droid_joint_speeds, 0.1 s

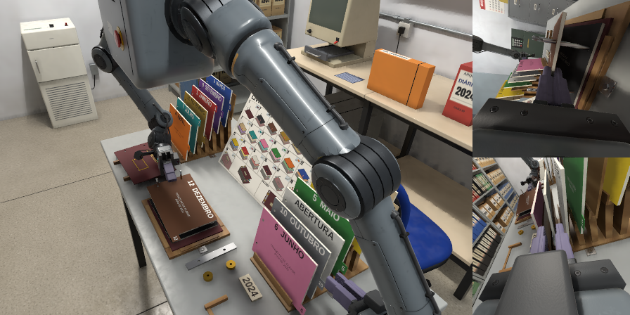R joints 23 64 -101 42 -6 105 20, 178 -499 134, -3 99 -14, 98 0 -21, 17. L joints -22 43 -46 86 -50 34 63, 18 89 71, -14 -98 -15, 0 15 -99, 4. Torso joints 595. Base. Camera -231 -797 773, 40 72 -57, 88 -48 0

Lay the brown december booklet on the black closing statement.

[0.00, 0.00, 0.00, 0.00, 0.00, 0.00, 0.00, 0.81, 0.04, -0.04, -0.03, -0.08, -0.01, 0.02, -0.03, 0.81, 0.000, 0.000, 0.000, 0.00]
